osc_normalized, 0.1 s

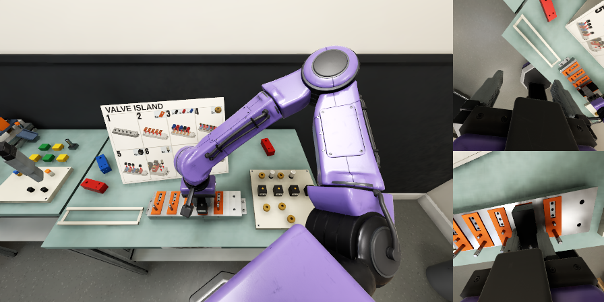R 370 -123 63, 0 -1 -100, -56 -83 1, 32. L 514 225 295, 0 0 -100, 0 -100 0, 94. Base. Head -34 49. Camera 115 -44 605, 55 -37 -75, -56 -83 0

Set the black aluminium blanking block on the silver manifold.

[0.000, -0.001, -0.012, 0.000, 0.000, 0.000, 0.49, 0.000, 0.000, 0.000, 0.000, 0.000, 0.000, -1.00, 0.000, 0.000, 0.000, 0.000, 0.000]
